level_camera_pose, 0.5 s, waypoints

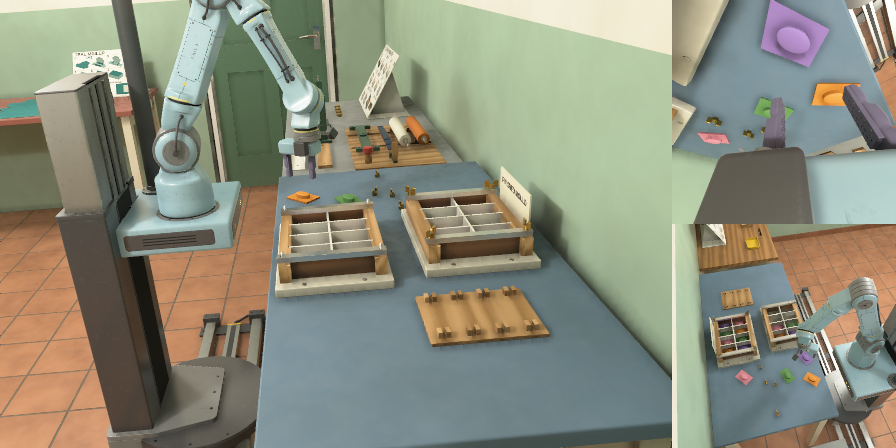R -98 494 1508, 1 100 -1, -88 1 48, 58. Base. Camera 603, -3 39 92, 100 7 0
R476624627501600499412501548058 B500500500

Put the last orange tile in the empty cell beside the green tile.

R472633649501600500424500565058
